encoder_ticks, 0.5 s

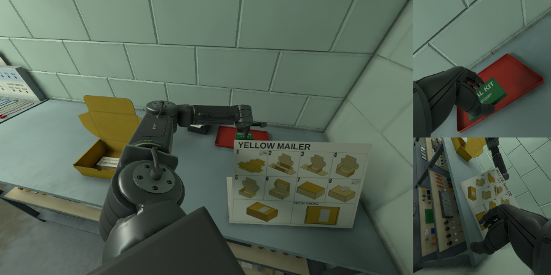R joints 52 75 -54 129 -77 52 135, 401 -171 987, 21 14 -97, 7 99 15, 43, tips 12 12 104, 18 67 105, 3 67 105, -11 68 102, -23 70 92. L joints 58 71 -69 92 44 -64 83, 557 470 897, 11 -8 -99, -66 -75 -1, 42, tips 13 -11 104, 17 -66 105, 3 -66 105, -11 -65 102, -23 -63 92. Torso joints 716. Base. Head 59 41. Camera 96 73 1394, 38 64 -66, 86 -51 0
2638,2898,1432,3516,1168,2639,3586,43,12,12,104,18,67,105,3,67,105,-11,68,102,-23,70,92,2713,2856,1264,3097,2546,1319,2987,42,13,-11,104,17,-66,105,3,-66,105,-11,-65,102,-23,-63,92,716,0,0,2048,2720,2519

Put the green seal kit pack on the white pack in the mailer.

2639,2897,1432,3515,1168,2640,3586,43,13,12,104,17,67,105,3,68,105,-11,68,102,-23,70,92,2645,3163,1252,3388,2592,1391,3066,27,11,-36,98,17,-53,103,3,-57,103,-11,-61,102,-23,-63,92,716,0,0,2048,2719,2519
